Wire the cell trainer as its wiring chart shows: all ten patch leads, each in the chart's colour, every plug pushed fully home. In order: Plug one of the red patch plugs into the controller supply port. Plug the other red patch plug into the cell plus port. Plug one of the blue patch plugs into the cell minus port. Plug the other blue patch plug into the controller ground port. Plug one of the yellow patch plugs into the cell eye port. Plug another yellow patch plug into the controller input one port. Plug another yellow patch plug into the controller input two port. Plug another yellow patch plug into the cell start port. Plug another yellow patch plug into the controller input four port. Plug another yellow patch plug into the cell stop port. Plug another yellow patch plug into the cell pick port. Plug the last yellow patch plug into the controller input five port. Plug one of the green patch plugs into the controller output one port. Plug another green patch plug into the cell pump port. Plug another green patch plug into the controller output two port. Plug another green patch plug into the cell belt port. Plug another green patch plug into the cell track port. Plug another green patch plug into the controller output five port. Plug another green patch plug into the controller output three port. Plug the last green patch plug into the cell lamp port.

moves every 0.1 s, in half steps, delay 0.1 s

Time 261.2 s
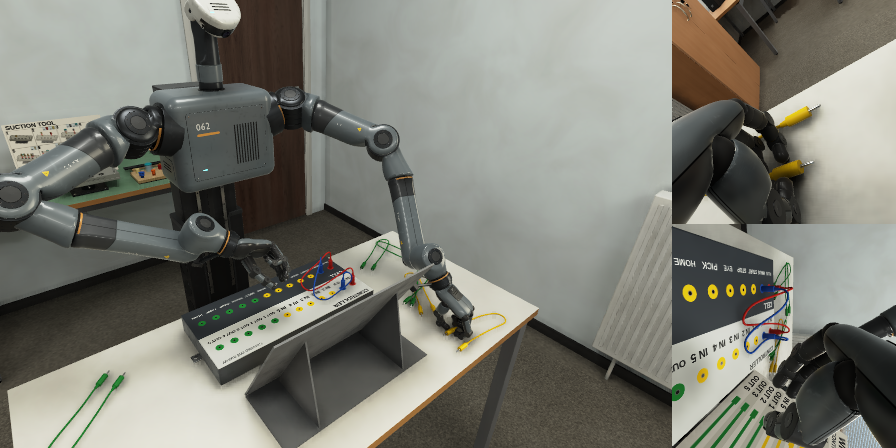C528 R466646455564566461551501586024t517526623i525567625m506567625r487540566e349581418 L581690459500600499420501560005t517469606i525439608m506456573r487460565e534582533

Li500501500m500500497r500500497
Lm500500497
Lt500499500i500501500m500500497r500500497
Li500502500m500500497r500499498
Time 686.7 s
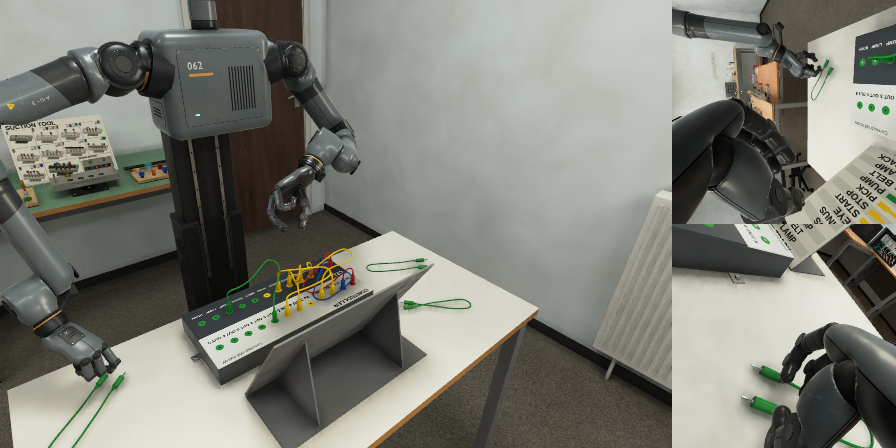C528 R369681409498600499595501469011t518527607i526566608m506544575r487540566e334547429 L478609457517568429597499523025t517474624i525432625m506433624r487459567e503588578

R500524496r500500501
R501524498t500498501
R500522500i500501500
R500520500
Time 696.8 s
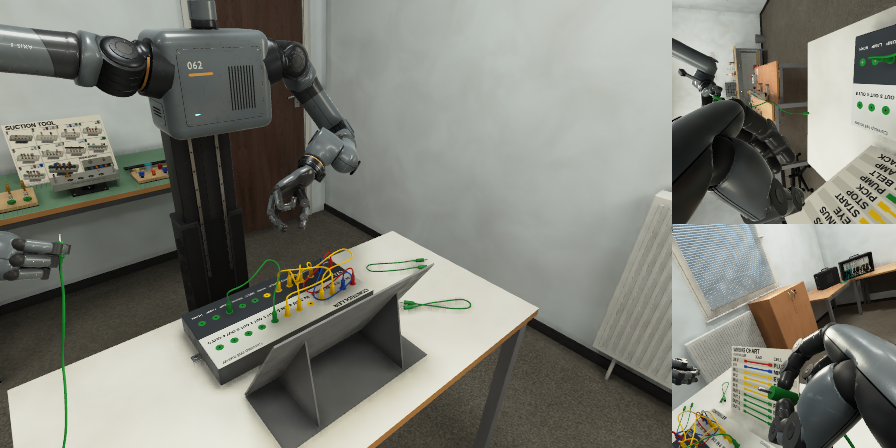C528 R388590391552551568584484448000t518534607i525557608m506545565r487542558e330512433 L478609457517568429597499523025t517474624i525432625m506433624r487459567e502587578

R518456502
R516464501502496497500
R512474500
R507482500501498498500
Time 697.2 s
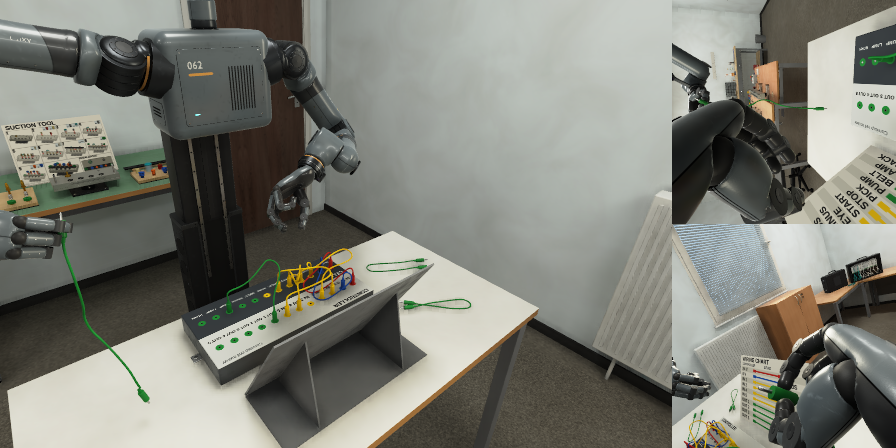C528 R392580392551548571585483450000t518534607i525557608m506545565r487542558e329510435 L478609457517568429597499523025t517474624i525432625m506433624r487459567e502587578

hold
hold
hold
hold
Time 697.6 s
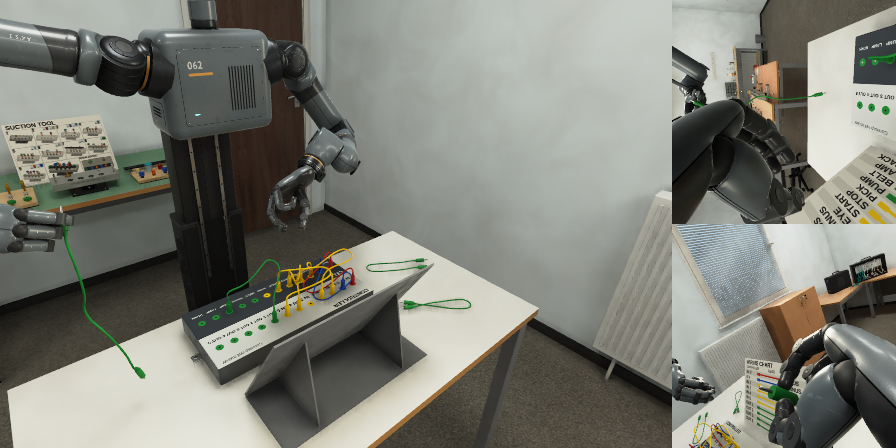C528 R392578392551547572585482451000t518534607i525557608m506545565r487542558e329509435 L478609457517568429597499523025t517474624i525432625m506433624r487459567e502587578

hold
hold
hold
hold
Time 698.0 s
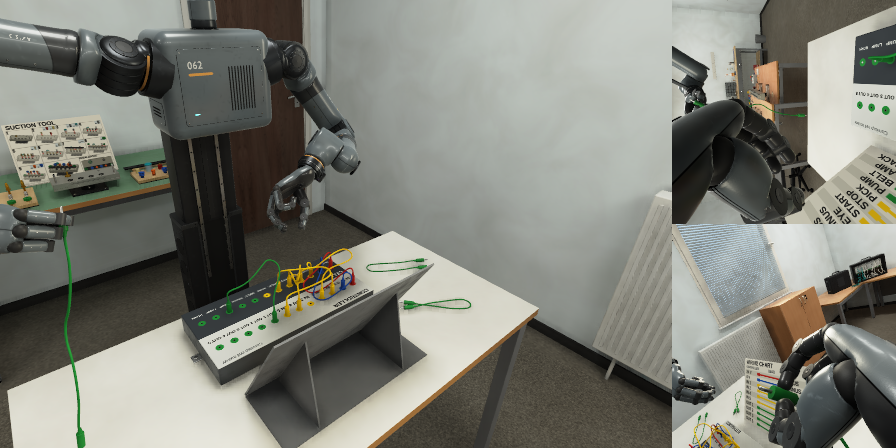C528 R392578392551547572585482451000t518534607i525557608m506545565r487542558e329509435 L478609457517568429597499523025t517474624i525432625m506433624r487459567e502587578

hold
hold
hold
hold
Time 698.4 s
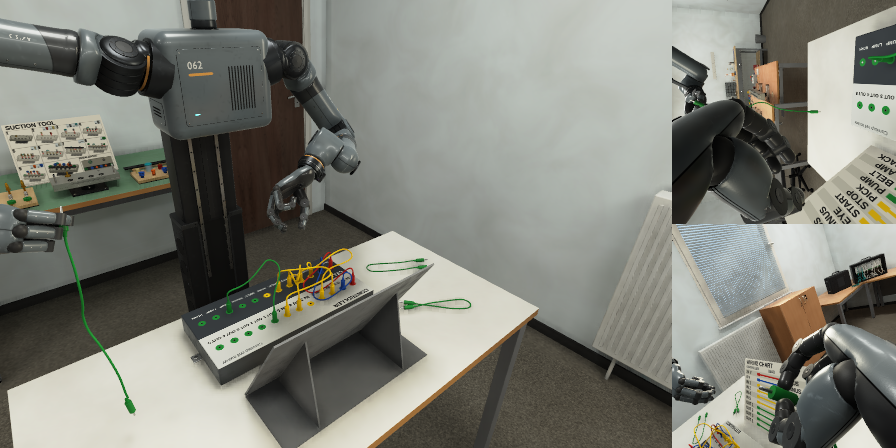C528 R392578392551547572585482451000t518534607i525557608m506545565r487542558e329509435 L478609457517568429597499523025t517474624i525432625m506433624r487459567e502587578

hold
hold
hold
hold
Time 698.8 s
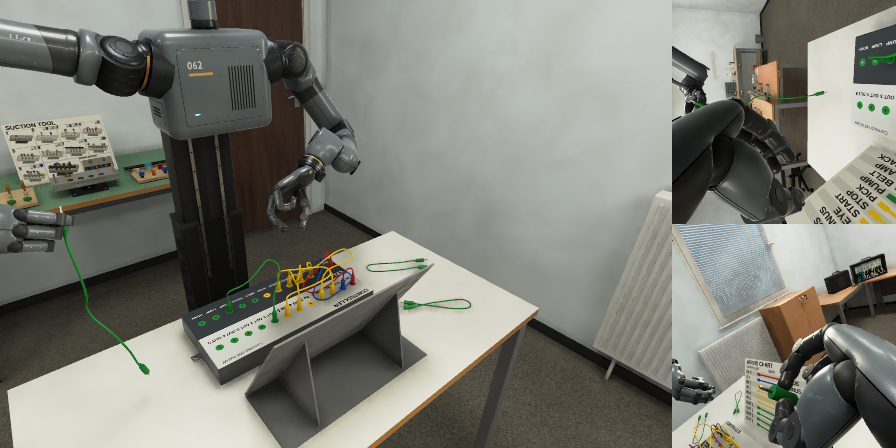C528 R392578392551547572585482451000t518534607i525557608m506545565r487542558e329509435 L478609457517568429597499523025t517474624i525432625m506433624r487459567e502587578

hold
hold
hold
hold
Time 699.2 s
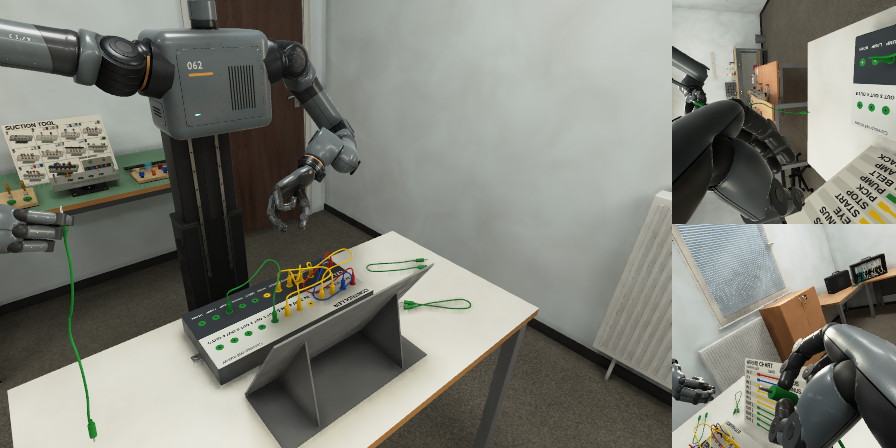C528 R392578392551547572585482451000t518534607i525557608m506545565r487542558e329509435 L478609457517568429597499523025t517474624i525432625m506433624r487459567e502587578

hold
hold
hold
hold
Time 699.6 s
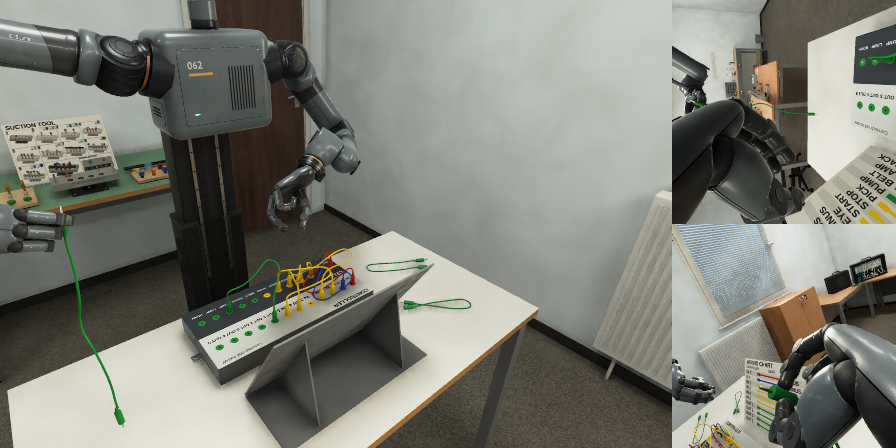C528 R392578392551547572585482451000t518534607i525557608m506545565r487542558e329509435 L478609457517568429597499523025t517474624i525432625m506433624r487459567e502587578

hold
hold
hold
hold
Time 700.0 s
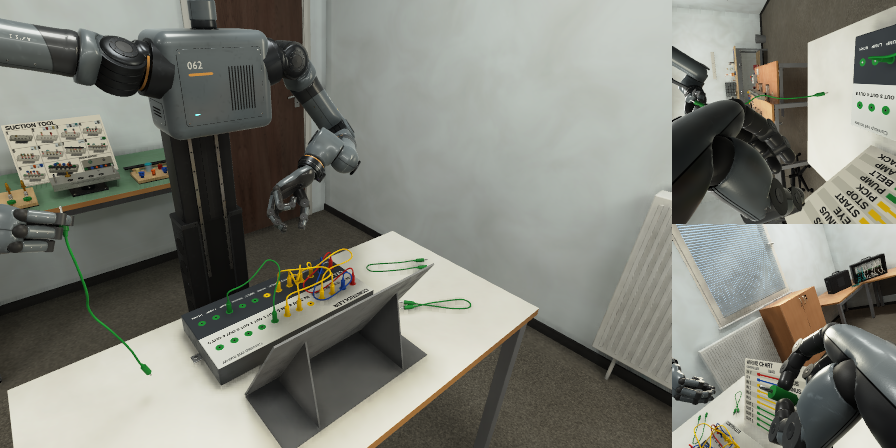C528 R392578392551547572585482451000t518534607i525557608m506545565r487542558e329509435 L478609457517568429597499523025t517474624i525432625m506433624r487459567e502587578

hold
hold
hold
hold
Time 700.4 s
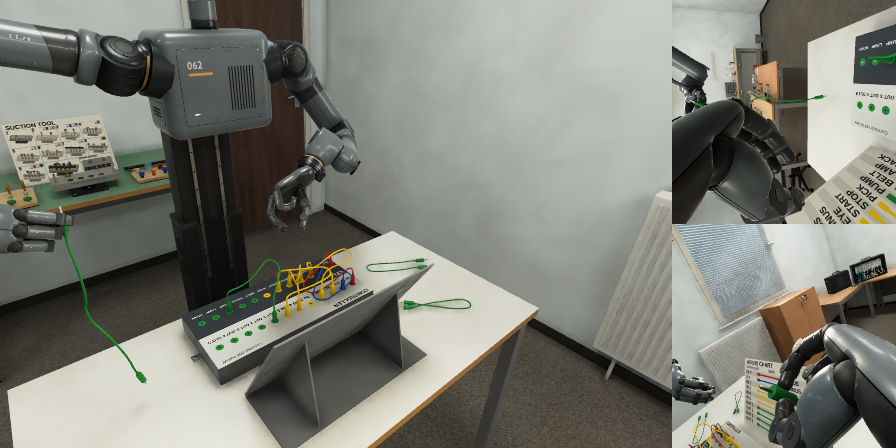C528 R392578392551547572585482451000t518534607i525557608m506545565r487542558e329509435 L478609457517568429597499523025t517474624i525432625m506433624r487459567e502587578

hold
hold
hold
hold
